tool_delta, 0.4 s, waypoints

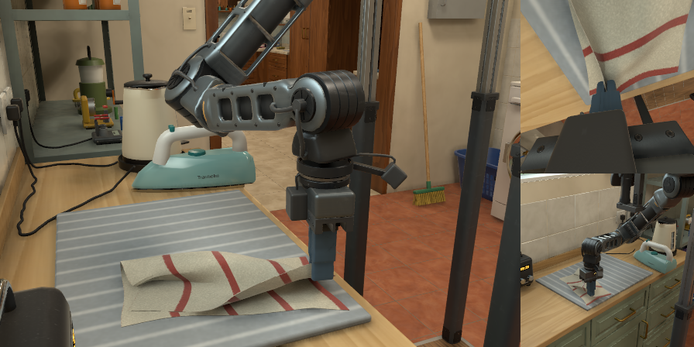R 80 315 570, 1 100 0, -16 0 99, 2. Camera 370, 0 30 95, 100 0 0

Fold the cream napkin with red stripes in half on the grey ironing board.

R498498509500501501503
